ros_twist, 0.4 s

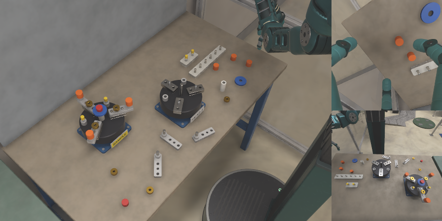R 277 -459 168, 0 1 -100, 95 32 0, 101, tips 0 -63 153, 49 29 153, -49 29 153. Camera 120 824 1221, 28 -53 -80, -88 -48 1

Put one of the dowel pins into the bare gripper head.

twist: {linear: {x: 0.073, y: -0.005, z: 0.002}, angular: {x: 0.00, y: 0.00, z: 0.56}}
gripper: {position: 0.081}
thumb: {thumb_x: 0.000, thumb_y: 0.007, thumb_z: 0.000}
index: {index_x: -0.017, index_y: -0.011, index_z: -0.001}
middle: {middle_x: 0.017, middle_y: -0.011, middle_z: -0.001}
